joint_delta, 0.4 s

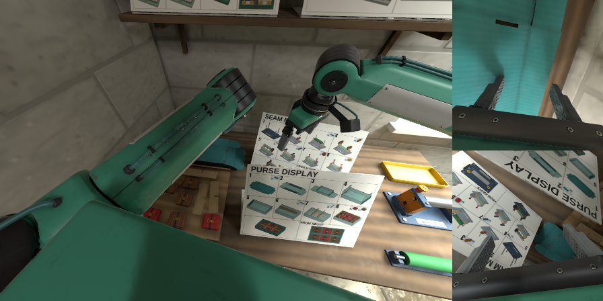R joints 98 32 -81 114 93 -97 32, 514 -84 1203, 14 2 -99, -76 65 -9, 110. L joints 99 -22 140 96 138 37 -12, 678 356 902, 56 8 -83, 82 11 56, 72. Torso joints 739. Base. Head 17 49. Camera 131 22 1527, 63 20 -75, 29 -96 0

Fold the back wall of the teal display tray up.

R499499499500499500500500 L523535532466368455581513 E501500
